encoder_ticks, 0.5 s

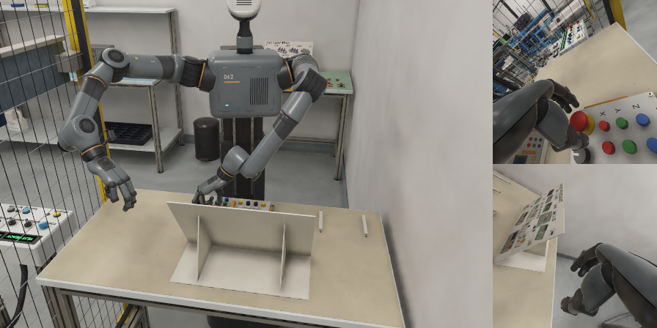R joints 91 82 -121 69 -17 49 99, 622 -400 267, 0 0 -100, 66 75 0, 51, tips 16 13 124, 27 81 125, 6 81 125, -13 40 66. L joints 98 16 -128 94 -30 -4 132, 369 -159 72, -1 0 -100, -12 99 0, 50, tips 17 -13 124, 27 -81 125, 6 -80 125, -13 -40 67. Torso joints 759. Camera 1590 -121 863, -89 7 -45, 8 100 0
3084,2983,667,2829,1860,2609,3173,51,16,13,124,27,81,125,6,81,125,-13,40,66,3163,2235,589,3116,1710,2000,3555,50,17,-13,124,27,-81,125,6,-80,125,-13,-40,67,759

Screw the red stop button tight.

3085,2983,667,2829,1859,2610,3173,51,17,14,124,26,80,125,6,81,125,-13,40,66,3247,2170,530,3231,2019,1758,3554,51,17,-13,124,26,-80,125,6,-81,125,-13,-40,66,758
